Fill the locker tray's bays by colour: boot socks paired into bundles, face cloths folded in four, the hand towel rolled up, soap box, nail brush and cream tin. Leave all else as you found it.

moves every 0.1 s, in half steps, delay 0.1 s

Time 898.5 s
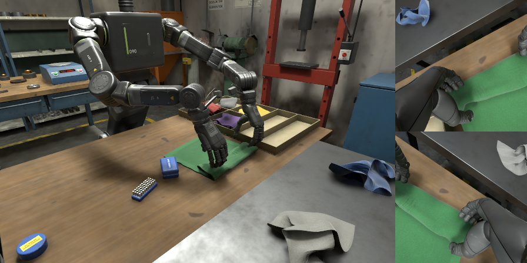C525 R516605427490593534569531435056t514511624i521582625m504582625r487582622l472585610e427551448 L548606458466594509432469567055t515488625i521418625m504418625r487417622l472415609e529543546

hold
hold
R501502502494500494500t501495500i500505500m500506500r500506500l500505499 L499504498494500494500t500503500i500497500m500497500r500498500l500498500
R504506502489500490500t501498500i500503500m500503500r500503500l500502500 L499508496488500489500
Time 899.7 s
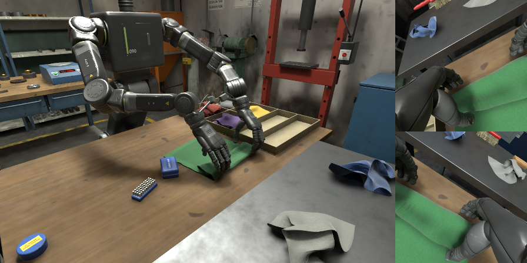C525 R519610427506598519572508431087t515496624i521598625m503598625r487599622l472598605e420559449 L549612454482598493429492570068t515495625i522411625m504412625r487411622l473410609e529548552

R497524502494500494500 L498522501494500494500
R498522501494500494500 L497522502494500494500
R498514501497500495500 L497514502
Rt500503500i500497500m501497500r500498500l500498501 Lt500499500i499503500m500503500r500503500l500502500
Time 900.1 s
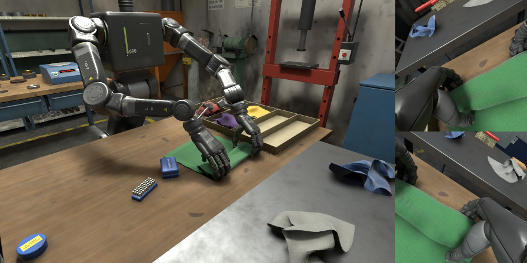C525 R519616427510598514572503431088t515495624i521598625m503598625r487599622l472599605e418562451 L549617454486598489429497570069t515495625i522411625m504411625r487410622l472410609e528551553

R501498497i500498500m501499500r500493500l500495502 L502498499t500498500i499502500m501501500r500507500l500505500
R505498497t500512501i500494501m500496500l500495502 L502498496t500490500i500506500m501503500l500505500
R507496496t500504500i500496500m500495500r500497500l500498501 L504496495t501479499i500511500m500505500r500505500l499502499
R507496496t500506500i500493500m500492500r500495500l500497501 L505496497t501476497i500513499m500507499r500503500l499500498
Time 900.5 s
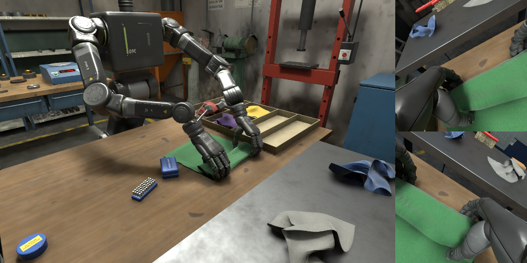C525 R519617426511598514572501431083t515498624i521596625m504596625r487594622l472595607e418562451 L549618454486598489429498570066t515494625i521414625m504413625r487415622l473416611e527551553

R506496494i500492499m500495500l500493502 L505496497t502472494i500516498m500512499r500506500l499504498
R507496496501500502500t500505500i500495500m500493500r500493500l500491502 L502498496t502477493i500516497m500514498r500511500l500509499
R507496496t500509500i500495500l500492501 L502498496t501488496m500512499r500512500l500511500
R504496495t500510500i500492500m500493500r500493500l500495500 L504496495t500499500i500507499m500508499r500511500l500510500
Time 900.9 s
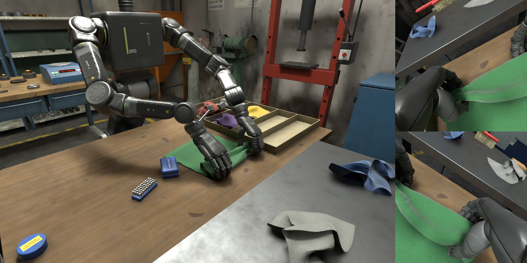C525 R521616425511598514572502431067t515505625i521586625m504588625r487588622l472588609e421561452 L550618453486598489429498570018t517462620i521432624m504426624r487423622l472422609e527551552

R506496494t500510500i500490500m500490500r500490500l500496500 L504496495t499505502i500503500m500504500r500508500l500508500
R506498494i500495500m500497500r500493500l500497500 L505498497t499503502i500503500m500503500r500506500l500506500
R504498495t501519497i500490499m500493499r500493500l500494500 L503498498
R504498495t502530492i499484497m500491498r500494500l500493500 L503498498501500502500t500497500i500504500m500503500l500502500
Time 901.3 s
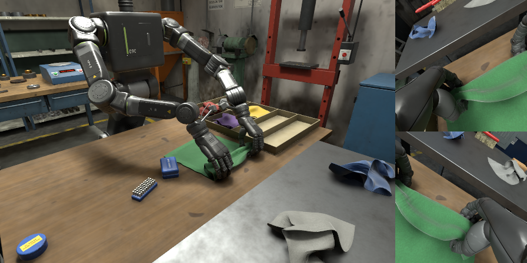C525 R523616423511598515572503431047t515516625i521577625m504579625r487578622l472581609e423559452 L551618452486598489429498570013t516463621i521436624m504434624r487435622l472433609e526550550

R506498494t502529491i499483496m500488498r500494500l500493500 L502500496t501486495i499509498m500505499r500502500l500502500
R506498494t502520493i500486497m500489499r500492500l500492500 L504500495t501483494i499511497m500506499r500503500l500502500
R506498494t501512496i500489498m500491499r500492500l500492500 L502498496t502482493i499512497m500507499r500503500l500503500
R507496496500500500500t501512496i500488498m500493499r500493500l500493500 L503498498t502482492i500513496r500503500l500503500
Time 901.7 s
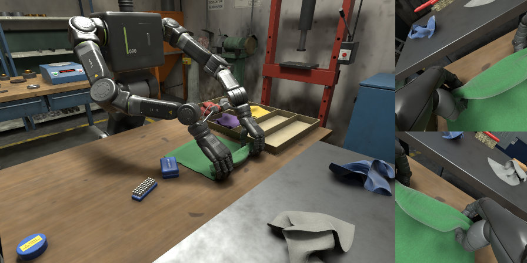C525 R524616422510598515573503431011t517540619i521565623m504568623r487571622l472573609e425558452 L552618450485598489429497570008t516461621i520439624m504437624r487438622l472436609e525550548

R507496496t501514495i499487497m500493499r500494500l500494500 L505498497t502481492m500507498r500503500l500503500
R505496497t501515494i499486496m500493499r500495500l500495500 L505498497t502480491i500514495m500508498r500504500l500503500
Rt501517493i500485495m500493498r500495500l500496500
Rm500493498l500497500 Lt502479491i499515495l500502500
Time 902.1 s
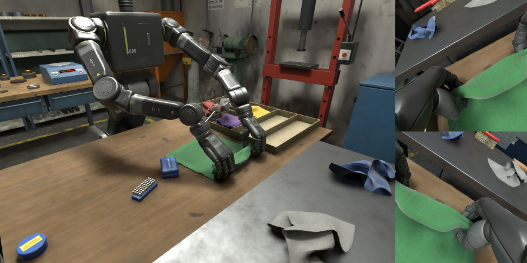C525 R525616421510598515573503431008t517540621i520563624m504564624r487563622l472565609e427557453 L553618450485598489429497570007t517461621i521440624m504438624r487440622l472439609e525549546

Rt501518492i500484495m501493498r500497500l500497500 Lm501508497r500503499l500502500
Lt502478490i499515495
Rt501519492m501492497r501497499 Lt502477490i499516494m501509497r500503499l500502500
Ri499483494m500492497l500498500
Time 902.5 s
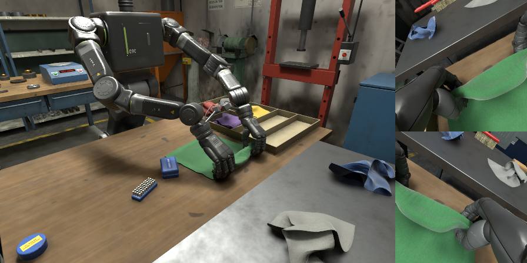C525 R526616421510598515573503431007t517540621i521562625m505562625r487559622l472560609e427557453 L553618449486598489429497570006t516461622i520440625m504439625r487443622l472442609e525549546

Rt501520491 Li500516494
Rm500492497r500498500 Lr501503500
Lt502476489i500517494m500509496l500501500
Rr500498500 L498498501m500510496
R498492501494500494500t501521491m500492497r500498499 L498492501494500494500t502476489r500503499
R497484502487500487500 L497484502489500486500r500503499
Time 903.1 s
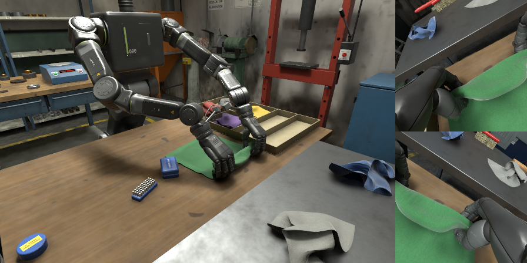C525 R526616420511598514573502431007t517540621i521562625m504561625r487558622l472558609e427557453 L554617449486598489429498570006t517461622i521441625m504440625r488444623l472444609e525549546

R496480505484500482500i499482494m500491497r500498499l500499500e463518491 L495480503484500482500i499517493r500503499l501501500
R496478505484500482500r500497500 L493480504481500481500t502475489m501510496
R494480506480500480500 L494482506480500480500e506518534
R494484506478500476500t501522490i499480493m501490496l500499500 L494484506479500478500i499518493e501522535
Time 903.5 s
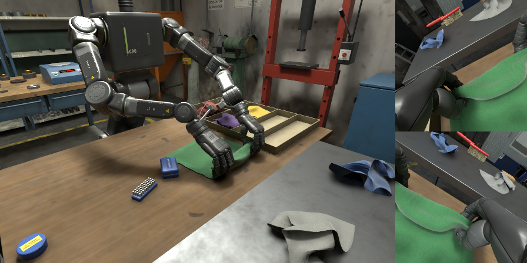C525 R526613420521598505572488432006t518540621i521563626m504561626r487557622l472558609e420560451 L554614449497598479429513570005t517460622i521440626m504440626r487444623l473445609e527552553

R493488507478500476500 L493486507478500476500r500503499l500501500e492530536
R491488508478500476500r500497499l500499500 L492490510475500476500e485540536
R490492511478500476500 L489492509476500478500m501511495
R489498512478500476500m500489495l501499500 L489498512478500476500t501476489r501503499
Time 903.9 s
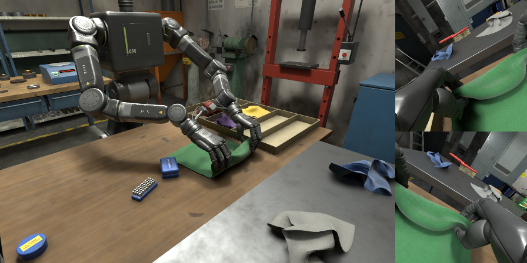C525 R525610421536592489568466435006t518541621i522563626m504561626r487556623l472557609e412567454 L553611450512592464433535566005t517459622i521439626m504439626r487445623l473446609e526558561

R487502513478500476500 L487500513478500476500
R485506514478500476500r501498499 L485504514478500476500i498520492m500512495
R485508514481500479500 L485508514481498481500t501477489r500503499
R485510514485500484500i498479492 L485512514485498484500i499521492
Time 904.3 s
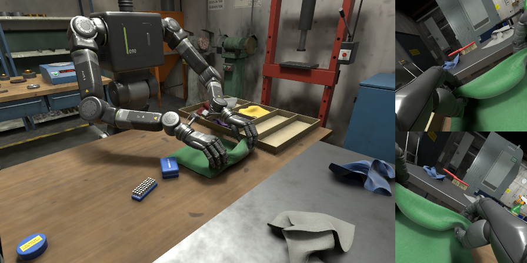C525 R523610423551582475561445443005t519542621i522564626m503561626r487556622l473556609e406576463 L551611451527582450441555559004t518458622i521438626m504439627r487445623l473446609e519568568

R485514514486502485500e492532560 L487514516486500485500
R485516514487500487500e495528558 L485516517487500487500r501503499l500501500
R490510511490500492500e497516540 L490510511492500491500m501513494
Lt501477489r501503499
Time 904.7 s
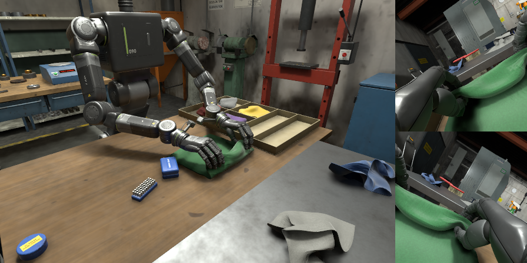C525 R520612425560573468554433449005t519543621i522564627m503561626r487555622l473556609e403583475 L549614454535574442447567552004t518458622i521438627m503439627r487445623l473446609e512574571

R498498501
hold
hold
hold
hold
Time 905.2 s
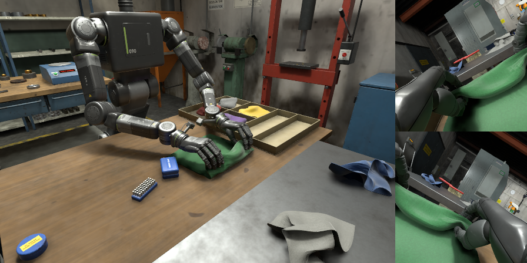C525 R520613426560572466553432450005t519543621i522564627m503561626r487555622l473556609e403584477 L549614454536572441448568552004t518457622i521438627m504439627r487446623l473447609e511575571

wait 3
R493496504 L493498507
R488498510t499517493i498480493m501490496 L488498510t501478489
R488498510t499513495i498482494m501491496 L488498510t500484493i499518493m501510495r500501499l500498500
R491496508t498511497i498483495m501492497 L493496507t498498500i499509497m501505497r500497499l500494500
